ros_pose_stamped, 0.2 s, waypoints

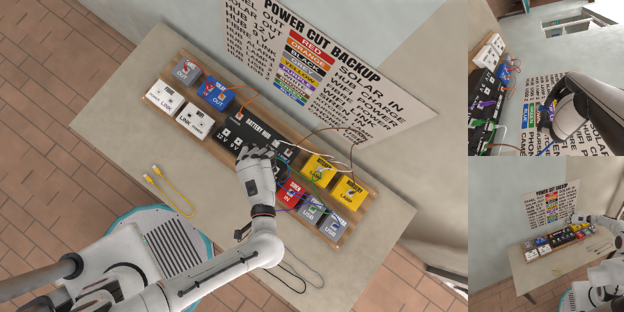R 688 131 309, 69 31 -66, -10 94 34, 1, tips 25 50 155, 26 81 157, 9 64 89, -14 61 80, -31 59 72. Base. Camera 529 49 1277, 7 13 -99, 86 -51 0
pose: {position: {x: 0.6876, y: 0.1307, z: 0.3088}, orientation: {x: 0.017, y: 0.910, z: 0.178, w: 0.374}}
gripper: {position: 0.0012}
thumb: {thumb_x: 0.0251, thumb_y: 0.0501, thumb_z: 0.1546}
index: {index_x: 0.0255, index_y: 0.0814, index_z: 0.1573}
middle: {middle_x: 0.0093, middle_y: 0.0638, middle_z: 0.0894}
ring: {ring_x: -0.0143, ring_y: 0.0609, ring_z: 0.0798}
little: {little_x: -0.0310, little_y: 0.0592, little_z: 0.0724}
base: {forward: 0.0000, left: 0.0000, turn_left: 0.000}

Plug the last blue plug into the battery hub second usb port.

pose: {position: {x: 0.7099, y: 0.1291, z: 0.3188}, orientation: {x: -0.036, y: 0.895, z: 0.167, w: 0.411}}
gripper: {position: 0.0000}
thumb: {thumb_x: 0.0258, thumb_y: 0.0571, thumb_z: 0.1514}
index: {index_x: 0.0269, index_y: 0.0747, index_z: 0.1540}
middle: {middle_x: 0.0093, middle_y: 0.0638, middle_z: 0.0893}
ring: {ring_x: -0.0143, ring_y: 0.0610, ring_z: 0.0803}
little: {little_x: -0.0310, little_y: 0.0593, little_z: 0.0731}
